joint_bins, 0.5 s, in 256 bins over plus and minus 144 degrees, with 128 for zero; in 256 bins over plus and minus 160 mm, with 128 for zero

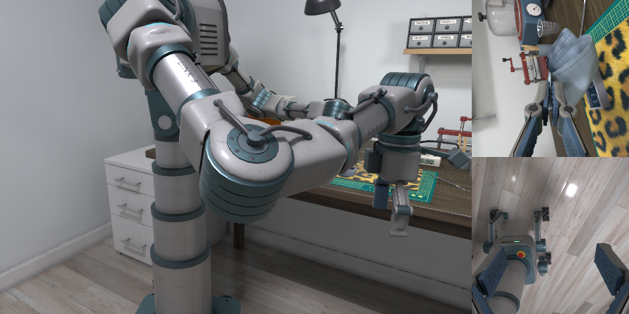R joints 43 43 -47 108 59 -104 47, 451 -238 868, 0 0 -100, 0 -100 0, 96. L joints 31 40 -49 104 -18 -71 -12, 610 295 898, 87 34 -37, -34 -14 -93, 2. Torso joints 383. Base. Camera 260 -819 1151, -12 95 -29, 99 13 0

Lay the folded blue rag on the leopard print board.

128 128 128 128 128 128 128 255 129 126 128 125 128 129 127 1 128 128 128 128
